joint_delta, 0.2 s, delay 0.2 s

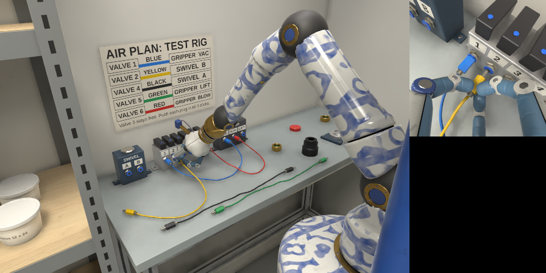R joints -9 38 9 106 106 13 -19, 632 239 49, 53 45 -72, 43 -87 -24, 8, tips 0 -15 135, 6 4 132, -10 9 135. Torso joints 519. Base. Camera -224 462 532, 85 -32 -41, -37 -93 -5

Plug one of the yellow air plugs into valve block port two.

R504507506488480495518492t500504497i500500500m503495497 B500500500
